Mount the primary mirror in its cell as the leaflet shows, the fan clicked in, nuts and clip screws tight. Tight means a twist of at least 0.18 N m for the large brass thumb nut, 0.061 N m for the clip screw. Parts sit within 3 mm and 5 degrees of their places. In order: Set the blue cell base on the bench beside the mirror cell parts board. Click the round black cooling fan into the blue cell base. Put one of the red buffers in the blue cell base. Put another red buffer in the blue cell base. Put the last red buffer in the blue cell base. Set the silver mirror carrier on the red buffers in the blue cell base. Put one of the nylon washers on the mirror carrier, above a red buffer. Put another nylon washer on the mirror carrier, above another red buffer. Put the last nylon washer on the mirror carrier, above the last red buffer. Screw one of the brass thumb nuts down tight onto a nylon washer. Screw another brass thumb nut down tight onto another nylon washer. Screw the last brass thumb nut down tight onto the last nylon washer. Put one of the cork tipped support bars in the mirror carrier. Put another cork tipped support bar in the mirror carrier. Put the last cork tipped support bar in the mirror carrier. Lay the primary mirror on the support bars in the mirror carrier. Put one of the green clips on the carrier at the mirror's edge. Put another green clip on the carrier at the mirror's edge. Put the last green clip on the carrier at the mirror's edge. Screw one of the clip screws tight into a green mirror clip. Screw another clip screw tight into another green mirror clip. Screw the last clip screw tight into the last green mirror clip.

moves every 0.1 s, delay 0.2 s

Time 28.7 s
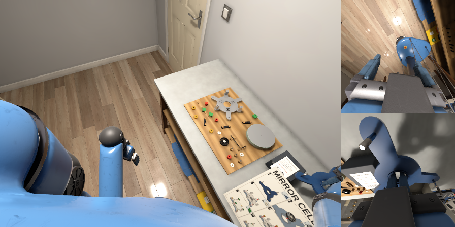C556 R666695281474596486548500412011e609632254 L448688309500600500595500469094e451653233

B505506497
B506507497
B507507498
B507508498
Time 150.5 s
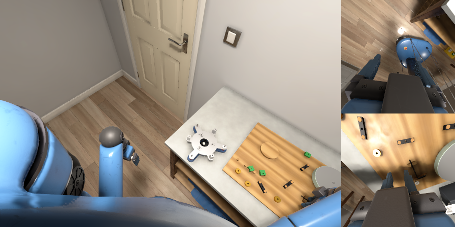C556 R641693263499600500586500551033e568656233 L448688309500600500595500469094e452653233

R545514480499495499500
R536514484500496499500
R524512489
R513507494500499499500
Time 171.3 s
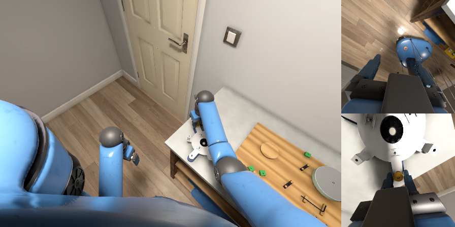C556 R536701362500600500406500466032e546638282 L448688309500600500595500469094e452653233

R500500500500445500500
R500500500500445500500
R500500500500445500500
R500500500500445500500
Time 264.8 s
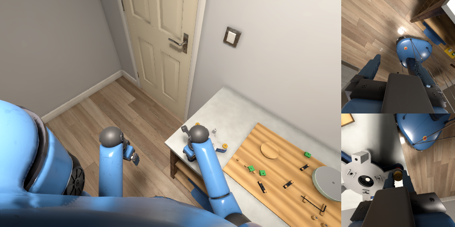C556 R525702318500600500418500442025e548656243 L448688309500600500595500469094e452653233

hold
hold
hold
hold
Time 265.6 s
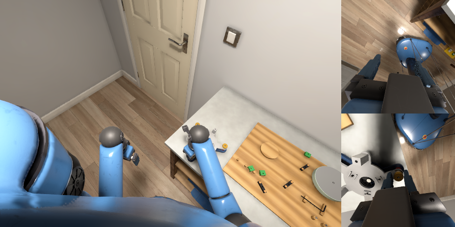C556 R525701318500600500436500424032e548656243 L448688309500600500595500469094e452653233

R500500500500445500500
R500499500500445500500
R500499500500445500500
R500500500500445500500
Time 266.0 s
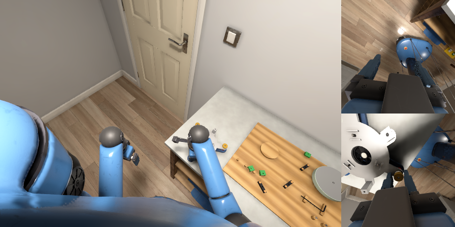C556 R525701318500600500514500401032e548656243 L448688309500600500595500469094e452653233

R500500500500445500500
R500500500500445500500
R500500500500445500500
R500500500500445499500
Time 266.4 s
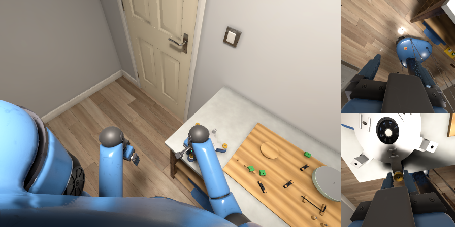C556 R525701318500600500583500445032e548656243 L448688309500600500595500469094e452653233

R500499500500446499500
R500499500500445500500
R500499500500445500500
R500500499500445500500
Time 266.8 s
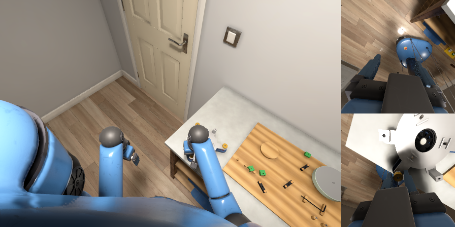C556 R525701318500600500597500525032e548656243 L448688309500600500595500469094e452653233

R500500500500445500500
R500500500500445500500
R500500500500445500500
R500500500500445500500
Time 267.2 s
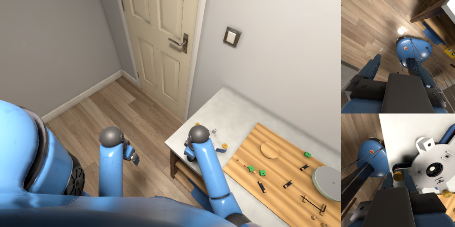C556 R525701318500600500545500589032e548656243 L448688309500600500595500469094e452653233

R500499500500445500500
R500499500500446500500
R500500500501445500500
R500500500501449500468
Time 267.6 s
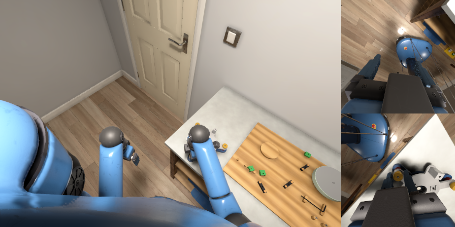C556 R525701318499600500464500593032e548656243 L448688309500600500595500469094e452653233

R500499499500469499500
R500499500500489500500
hold
R500500500500500500500
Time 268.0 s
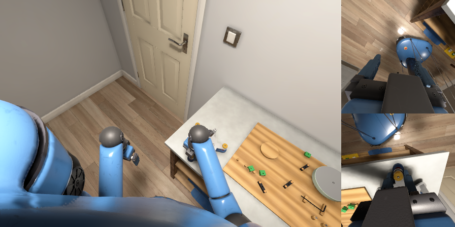C556 R525701318500600500424500565026e548656243 L448688309500600500595500469094e452653233

hold
R500500500500504500500
R500500500500524500500
R500500500500544500500
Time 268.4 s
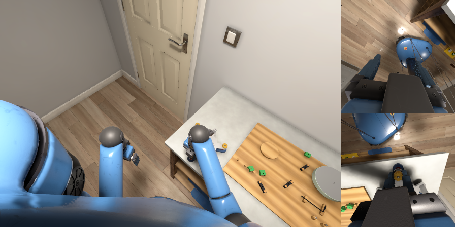C556 R525701318499600500425500566025e548656243 L448688309500600500595500469094e452653233

R500500500500553500500
R500500500500555500500
R500500500500555500500
R500500501500555500500
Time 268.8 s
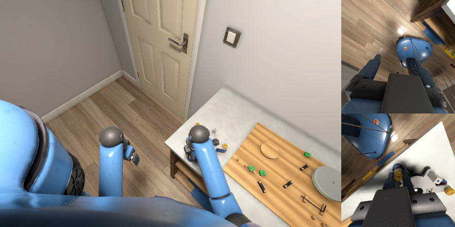C556 R525701318500600500480500598025e549656243 L448688309500600500595500469094e452653233

R500500501500555500500
R500500501500555500500
R500500501500555500500
R500500501500555500500
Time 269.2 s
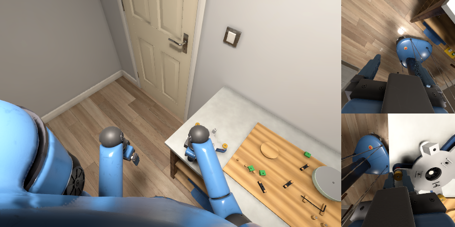C556 R525701318500600500568500573025e549656243 L448688309500600500595500469094e452653233

R500501501500555500500
R500501501500555500500
R500501501500555500500
R500501501500555500500
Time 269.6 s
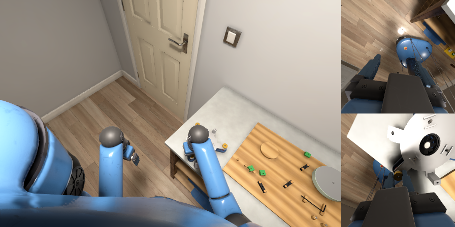C556 R525701318501600500600499498025e548656243 L448688310500600500595500469094e452653233

R501501501500555500500
R501501501500555500500
R501501501500555500500
R501501501501555500500
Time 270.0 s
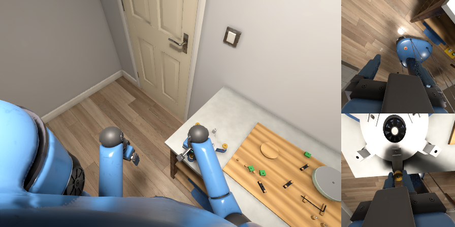C556 R525701318501600500573499431025e548656243 L448688309500600500595500469094e453653233

R501501501501555500500
R501501501500556500500
R501501501500556500500
R501501500501555500500
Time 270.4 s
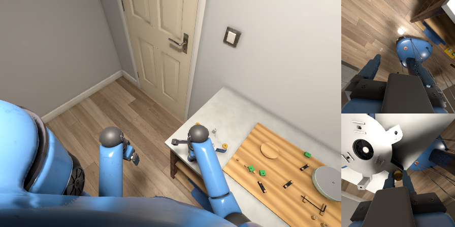C556 R525701318500600499497499400025e548656243 L448688309500600500595500469094e452653233

R501501500500555500500
R501501500500551500514
R501501500500531500507
R501501500500511500500
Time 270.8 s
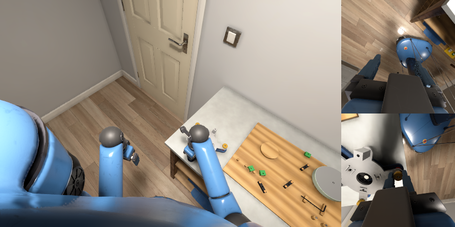C556 R525701318500600500424500436025e548656243 L448688309500600500595500469094e452653233

hold
hold
R500500500
hold
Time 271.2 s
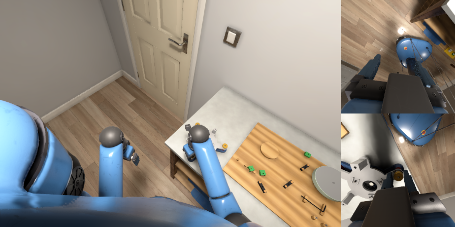C556 R525702318500600500413500451032e548656243 L448688309500600500595500469094e452653233

hold
hold
R500500500500476500500
R500500500500453500500
R500499500500446500500
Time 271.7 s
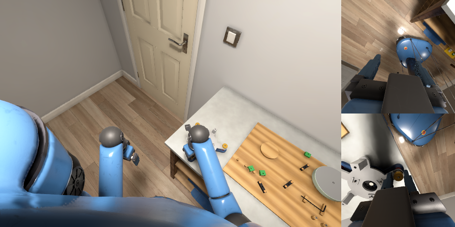C556 R525702318500600500416500446032e548656243 L448688309500600500595500469094e452653233

R500499500500445500500
R500500500500445500500
R500500500500445500500
R500500500500445500500
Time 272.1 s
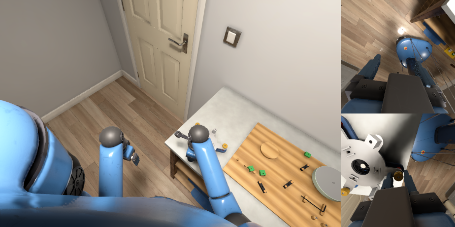C556 R525701318500600500472500404032e548656243 L448688309500600500595500469094e452653233

R500500500500445500500
R500500500500445500500
R500500500500445500500
R500500500500445500500
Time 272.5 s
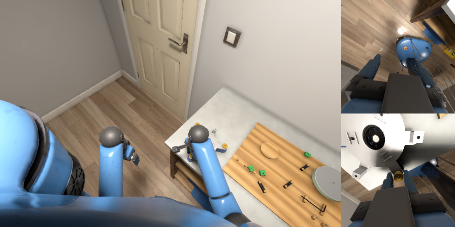C556 R525702318500600500562500421032e548656243 L448688309500600500595500469094e452653233

R500499500500445500500
R500499500500445500500
R500500500500445500500
R500500500500446500500
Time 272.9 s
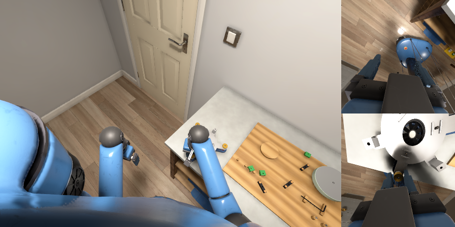C556 R525701318500600500600500494032e548656243 L448688309500600500595500469094e452653233

R500500499500446500500
R500500500500445500500
R500500500500445500500
R500499500501445500500
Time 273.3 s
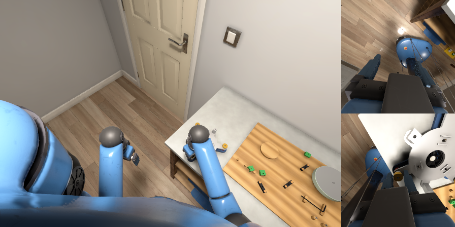C556 R525701318500600500578500562032e548656243 L448688309500600500595500469094e452653233

R500500500501445500500
R500500500500445499500
R500500500500445499500
R500500500500445500500
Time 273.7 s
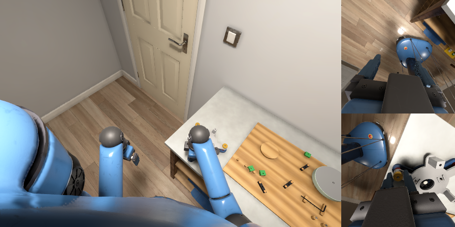C556 R525702318499600500495500600032e548656243 L448688309500600500595500469094e452653233

R500500499500449500468
R500499500500468500500
R500499500500489500500
hold
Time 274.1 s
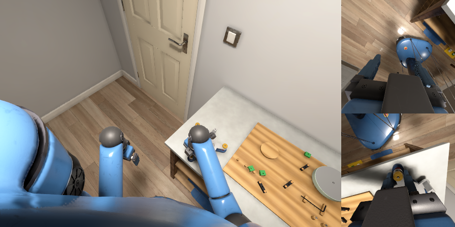C556 R525702318500600500431500572032e549656243 L448688309500600500595500469094e452653233

R500499500500504500500
R500499500500523500500
R500499500500544500500
R500499500500553500500
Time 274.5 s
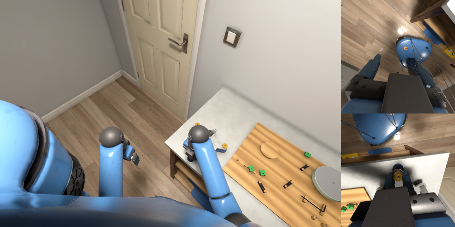C556 R525702318500600500425500567025e548656243 L448688309500600500595500469094e452653233

R500499500500554500500
R500499500500554500500
R500499501500554500500
R500499501500554500500
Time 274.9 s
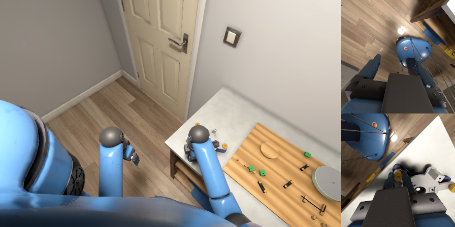C556 R525702318500600500490500599025e548656243 L448688309500600500595500469094e452653233

R500499501500554500500
R500499501500554500500
R500499501500554500500
R500499501500554500500
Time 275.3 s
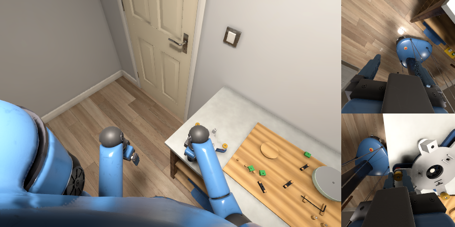C556 R525702318500600500574500567025e548656243 L448688309500600500595500469094e452653233

R500499501500554500500
R500499501500554500500
R500499501500555500500
R501499501500554500500
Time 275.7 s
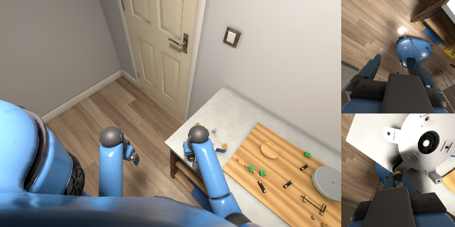C556 R525702318500600500600500502025e548656243 L448688309500600500595500469094e452653233

R501499501500555500500
R500499500500556500500
R499499499500555500500
R499499500500555500500
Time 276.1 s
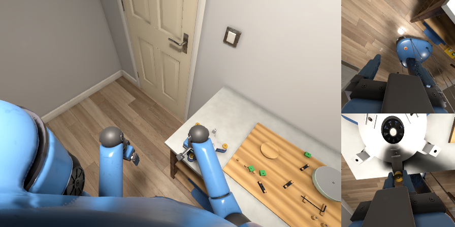C556 R525702318500600500562499421026e548656243 L448688309500600500595500469094e452653233

R500500500500555500500
R500500500501556500500
R500500500500552500500
R500500501500532500500
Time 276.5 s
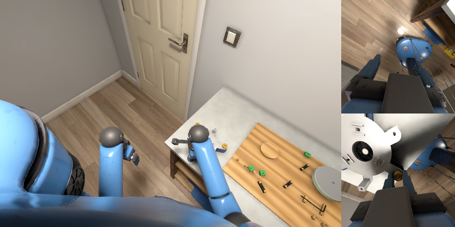C556 R525702318500600499494499400026e548656243 L448688309500600500595500469094e452653233

R500500501500512500500
hold
hold
R500500500500501500514
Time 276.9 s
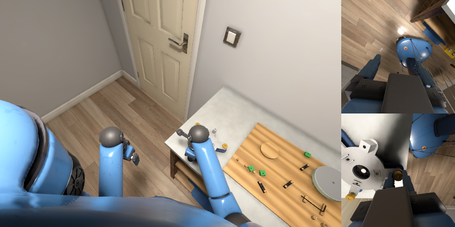C556 R525702318500600499448499414025e548656243 L448688309500600500595500469094e452653233

R500500500500501500510
hold
hold
R500500500500500500500
hold
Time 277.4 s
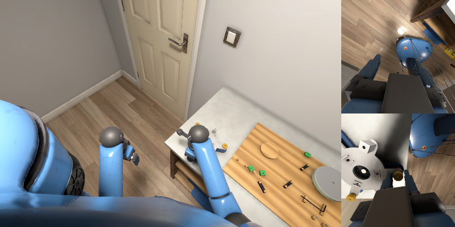C556 R525702318500600499447500415035e548656243 L448688309500600500595500469094e452653233

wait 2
R500490500
R501482502500499500500
R504480514500493500500
R507481527500485500500
R510485540500474500500
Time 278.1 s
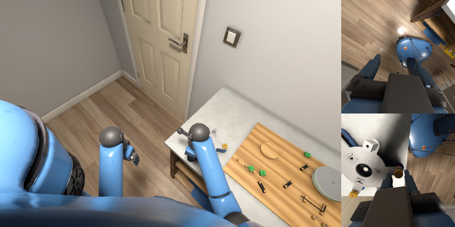C556 R525698318500600500448500415035e548656244 L448688309500600500595500469094e452653233

R511491547500464499500
R512496550500460499500
R513498549500459500500
R512501547500459500500
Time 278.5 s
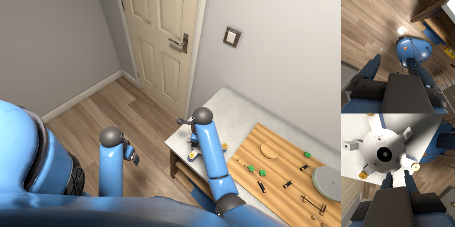C556 R529691337500600499491500400035e546649264 L448688309500600500595500469094e452653233

R511504544501460500500
R509505534501468500500
R506506523501477500500
R502504511501487500500
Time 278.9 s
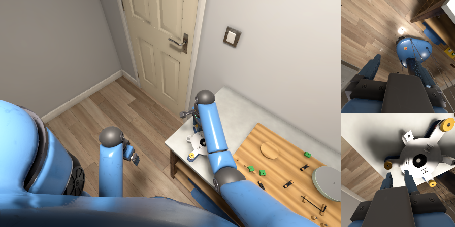C556 R535692357500600499549499413035e546640280 L448688309500600500595500469094e452653233

hold
hold
R500500499
hold
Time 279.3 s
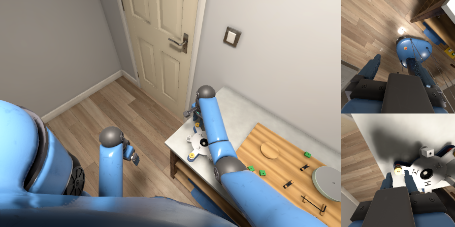C556 R536694362500600500563500422035e546638282 L448688309500600500595500469094e452653233

hold
hold
R500505500
R500510500
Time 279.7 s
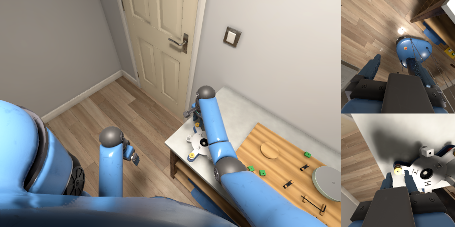C556 R536694362500600500563500422035e546638282 L448688309500600500595500469094e452653233

R500515500
R500517500
R500513500
R500507500
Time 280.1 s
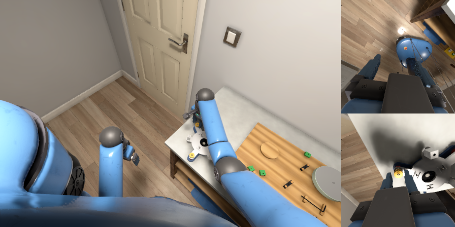C556 R536700362500600500563500422035e546638283 L448688309500600500595500469094e452653233

hold
hold
R500500499500501500465
hold
R500500500
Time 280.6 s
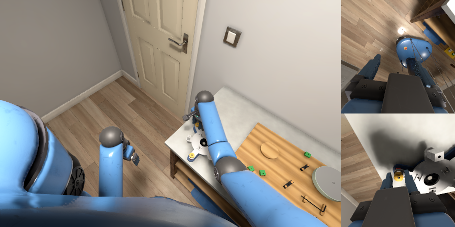C556 R536702362500600500562500422035e546638283 L448688309500600500595500469094e452653233

hold
hold
hold
hold
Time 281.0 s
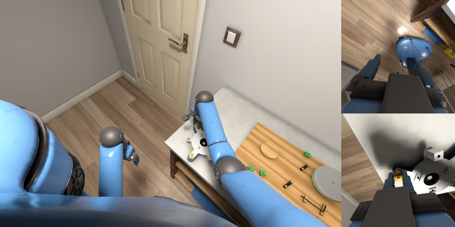C556 R536702362500600500562500421025e546638283 L448688309500600500595500469094e452653233

hold
R500500500500522500500
R500500500500544501500
R500500500500552501500
R500500500500549500500
R499500501500531500500
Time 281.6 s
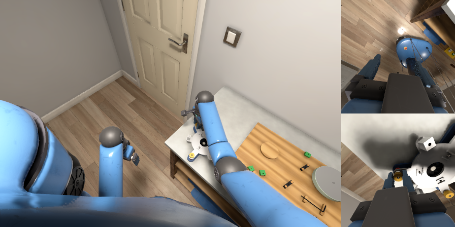C556 R536702362500600500515500401025e546638283 L448688309500600500595500469094e452653233

R499500501500512500500
hold
hold
R500500501500523500500
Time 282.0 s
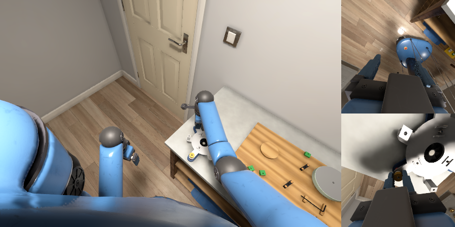C556 R536702362500600500488500401025e546638283 L448688309500600500595500469094e452653233

R500500501500542500500
R500500500500530500500
R500499500500511500500
hold
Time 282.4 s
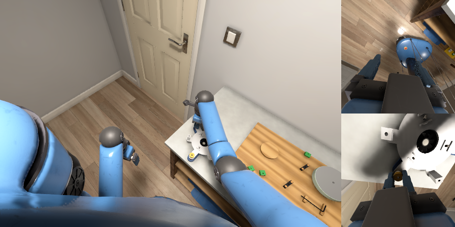C556 R536702362500600500452499412025e546638283 L448688309500600500595500469094e452653233

hold
R500499500500523500500
R500499500500542500500
R500500500500531500500
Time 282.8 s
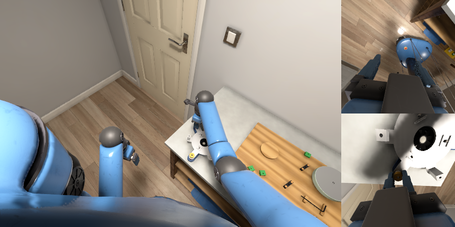C556 R535702362500600499447499415025e546638283 L448688309500600500595500469094e452653233

R500500500500511500500
hold
hold
R501500500500501500514
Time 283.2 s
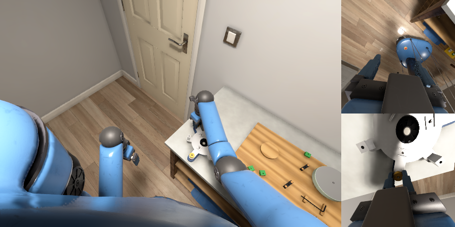C556 R536702362500600500420500439025e546638283 L448688309500600500595500469094e452653233

R501500500500501500510
hold
hold
hold
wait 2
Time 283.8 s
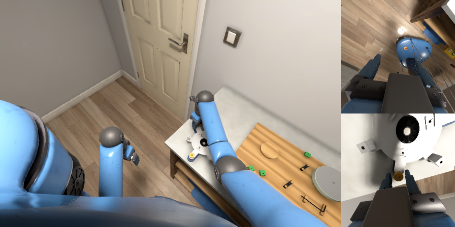C556 R536702362500600500420500440035e546638283 L448688309500600500595500469094e452653233

hold
R499490499
R501481497
R510480488
R521483477500501500500
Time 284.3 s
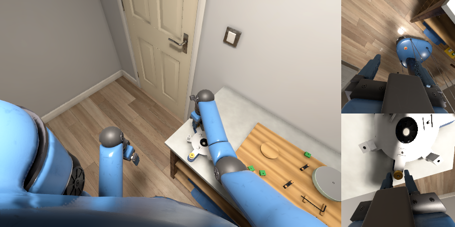C556 R536698361500600500420500440035e546638282 L448688309500600500595500469094e452653233

R529486468500503500500
R534489462500504500492
R535493460500505500500
R536496460499505500500
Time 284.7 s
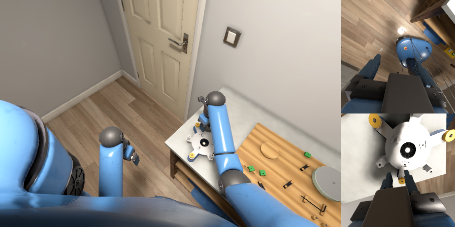C556 R547691349499600501418500443035e551647270 L448688309500600500595500469094e452653233

R536498460499506499500
R536499460499506499500
R536500459499506500500
R536501459499506500500
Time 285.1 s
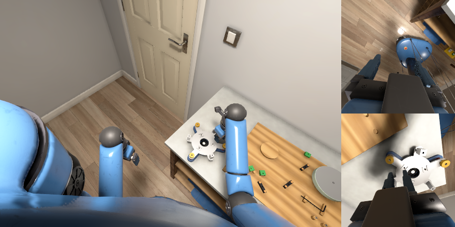C556 R561690333500600500414500450027e555652258 L448688309500600500595500469094e452653233

R536503459500506499500
R536504460500506499500
R535505460499506500500
R535507461499506500500
